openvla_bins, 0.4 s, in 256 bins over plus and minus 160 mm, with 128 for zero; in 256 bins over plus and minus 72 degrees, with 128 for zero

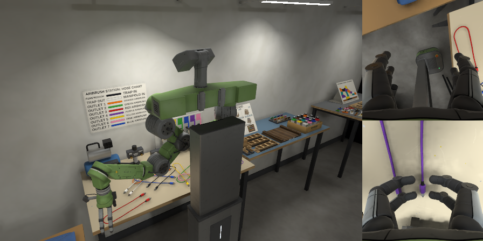R 284 264 1832, 2 92 38, -71 28 -65, 25, tips 18 -21 130, 18 20 130, -18 20 130, -18 -20 130. L -334 447 994, 2 92 39, -18 -38 91, 126, tips 18 74 147, 18 -74 147, -18 -74 147, -18 74 147. Base. Camera 982, -3 -92 -39

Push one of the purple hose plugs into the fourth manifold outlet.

128 134 130 128 128 128 50 128 128 128 128 128 128 128 128 128 128 128 128 128 128 128 128 128 128 255 128 128 128 128 128 128 128 128 128 128 128 128 128 128 128
